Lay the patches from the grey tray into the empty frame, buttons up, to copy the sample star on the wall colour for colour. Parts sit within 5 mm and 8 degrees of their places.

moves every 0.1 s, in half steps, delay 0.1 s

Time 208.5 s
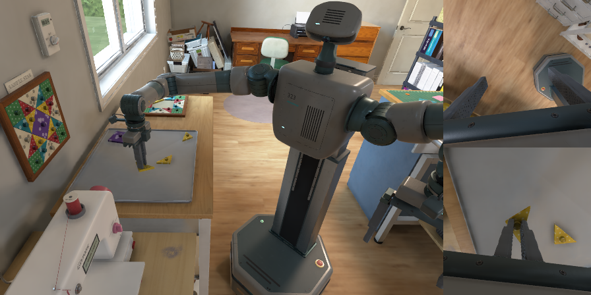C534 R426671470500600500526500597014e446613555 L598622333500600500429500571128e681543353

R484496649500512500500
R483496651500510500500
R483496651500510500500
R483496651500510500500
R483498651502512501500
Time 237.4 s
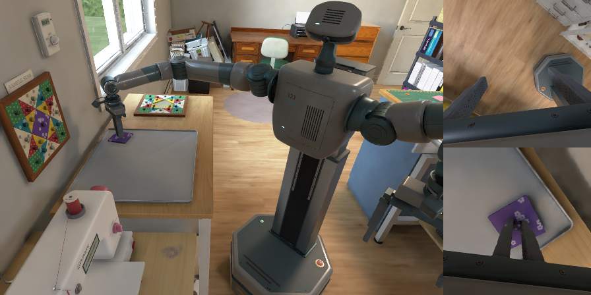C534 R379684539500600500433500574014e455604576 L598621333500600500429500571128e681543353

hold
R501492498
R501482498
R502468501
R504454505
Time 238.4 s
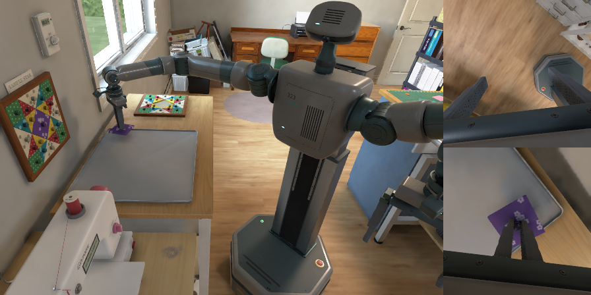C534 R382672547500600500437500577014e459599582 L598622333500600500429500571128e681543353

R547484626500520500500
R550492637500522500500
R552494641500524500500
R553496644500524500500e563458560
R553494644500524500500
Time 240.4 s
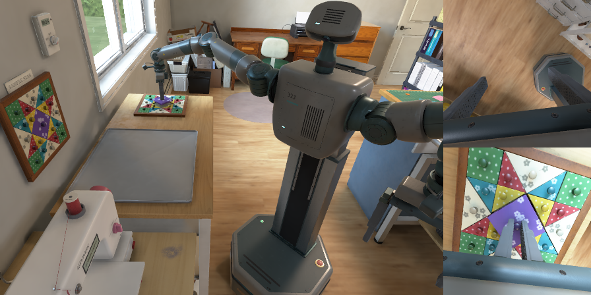C534 R415676639501600500484500599014e490583609 L598621333500600500429500571128e680543353

hold
hold
R502506501
R502514501500502500500
R502518501
R502516501
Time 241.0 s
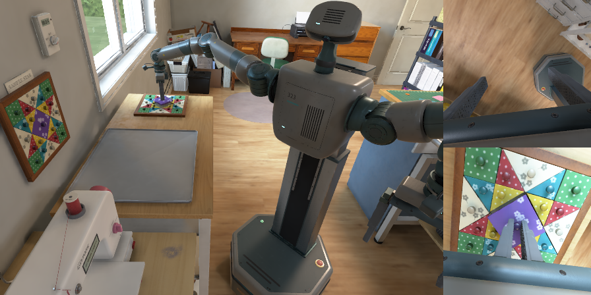C534 R415677640501600500485500599014e489584608 L598621333500600500429500571128e680543353

hold
R503504499
hold
hold
hold
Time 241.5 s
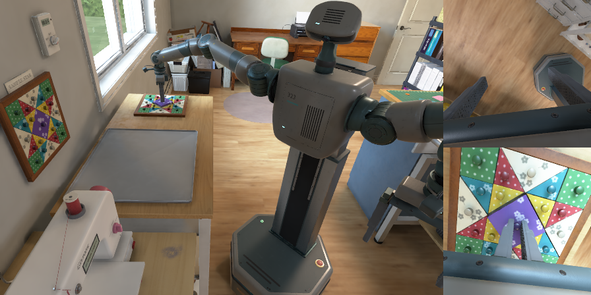C534 R415679640501600501485500599014e488585608 L598621333500600500429500571128e680543353

R503504499
R503512499
R503514499
R503512499
R503508499
R503506499
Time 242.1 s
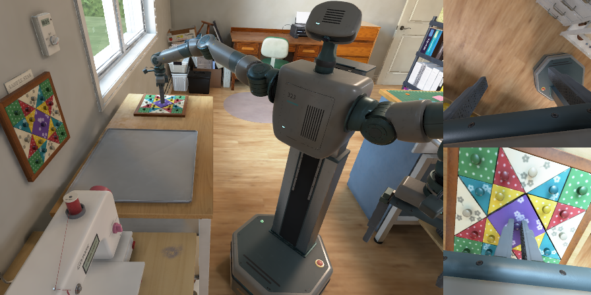C534 R415682640501600500485500599014e488586608 L598621333500600500429500571128e680543353

hold
R502500501
hold
hold
hold
R502498501499500502515
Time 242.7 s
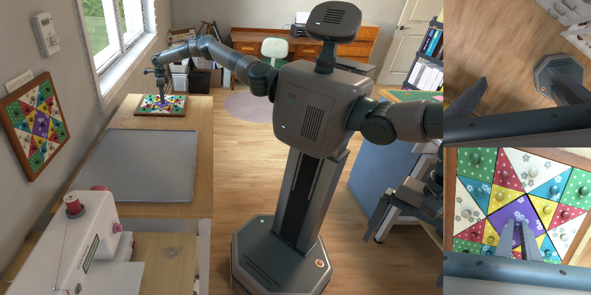C534 R415683640501600500485500599014e487586608 L598621333500600500429500571128e680543353

R502498501499500502514
hold
hold
R503490499
R503480499
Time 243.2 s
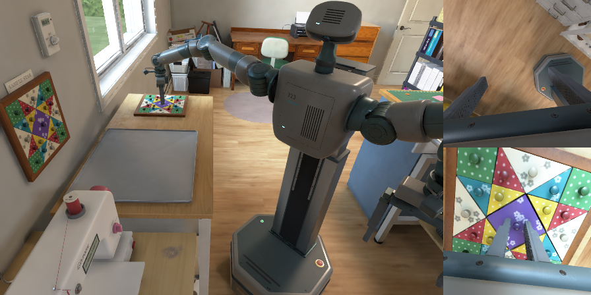C534 R415683640500600500485500599028e488586608 L598621333500600500429500571128e680543353

R503460499
R502440501
R502412501500498500540
R503386499500500500540
R504366497500500500540e524452506
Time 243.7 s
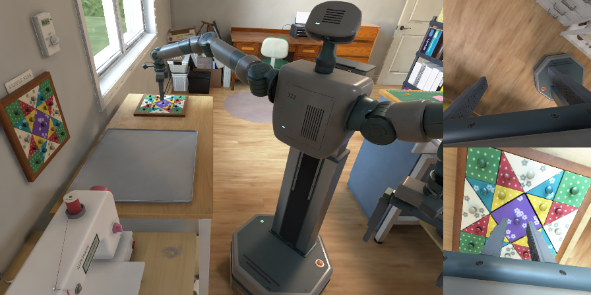C534 R415670640501600500485500599068e490581609 L598621333500600500429500571128e680543353

R503356495500500500540e521452503
R503356495500500500540
R503362495500500500521
R503374495
R503394495
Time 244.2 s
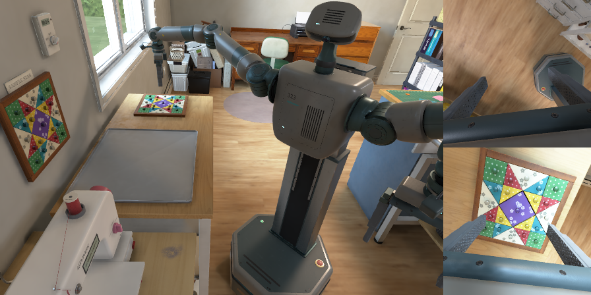C534 R415643639500600501485500599128e494571609 L598621333500600500429500571128e680543353

R503416495
R504438497
R503460499
R503478499
hold
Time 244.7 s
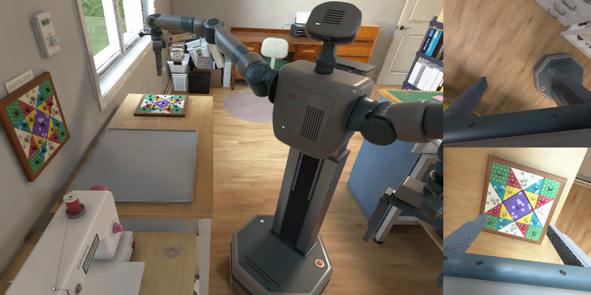C534 R415630638500600500485500599128e493566607 L598621333500600500429500571128e680543353

hold
hold
hold
hold
hold
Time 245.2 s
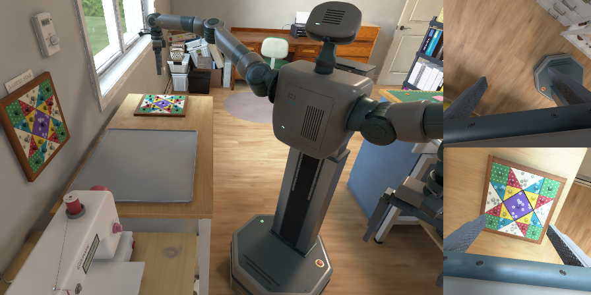C534 R415630638501600500485500599128e493566607 L598621333500600500429500571128e680543353

hold
hold
hold
hold
hold
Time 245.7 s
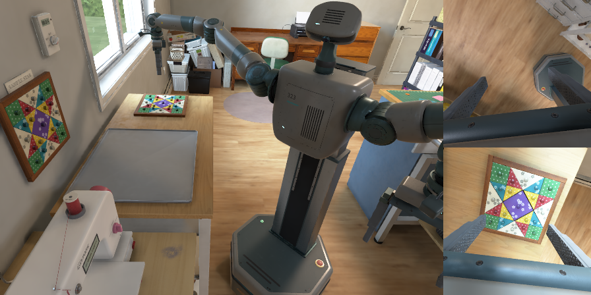C534 R415630638501600500485500599128e493566607 L598621333500600500429500571128e680543353

done
